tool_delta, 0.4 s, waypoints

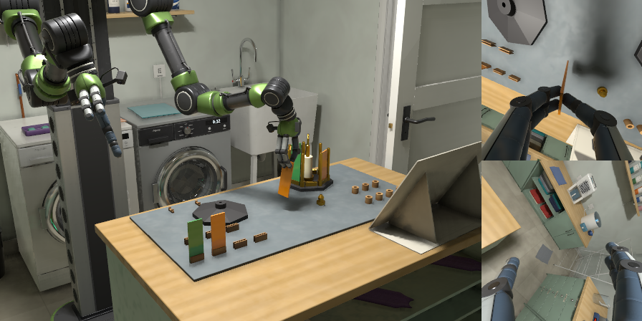R -276 279 1006, 40 59 -70, -6 -74 -67, 126, tips 0 -75 146, 12 74 147, -12 74 147. L 146 551 1579, -3 96 -28, 68 22 70, 0, tips 0 7 145, 12 -7 147, -12 -8 146. Base. Camera 1573, -1 32 95, 100 2 0

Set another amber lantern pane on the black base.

Ri500500500m500500500 L507624470476482433500t500481490i500517491m500514493 B500499500
